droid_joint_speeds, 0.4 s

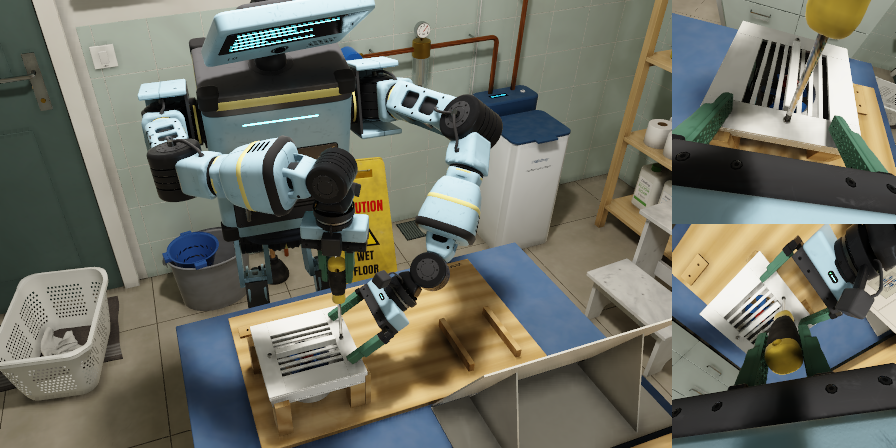R joints 112 0 -86 58 -82 98 -98, 525 24 288, -1 1 -100, 39 92 1, 33. L joints 117 21 -144 83 -147 -34 58, 526 32 131, 6 -85 -53, -100 -7 0, 109. Torso joints 501. Base. Camera 1322 -148 988, -79 17 -59, 24 97 -3

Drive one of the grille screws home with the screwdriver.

[0.05, 0.04, -0.13, 0.07, 0.12, -0.10, 2.18, 1.00, -0.02, -0.01, 0.00, -0.02, 0.00, -0.01, 0.00, 0.00, 0.003, 0.000, 0.000, 0.000]
